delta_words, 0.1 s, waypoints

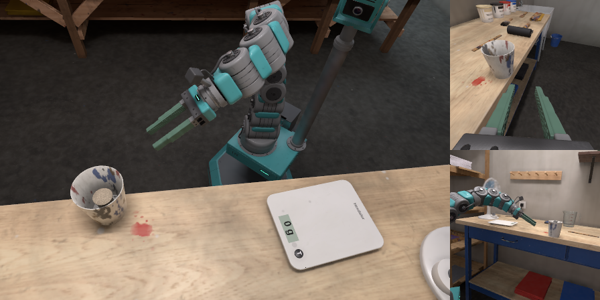R -108 506 403, -77 51 -39, -43 4 90, 38. Camera 1476, 7 80 60, 100 -9 0

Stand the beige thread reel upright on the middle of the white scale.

R left 40 up 40 near 60 tipaway 3 ccw 7 tipright 2
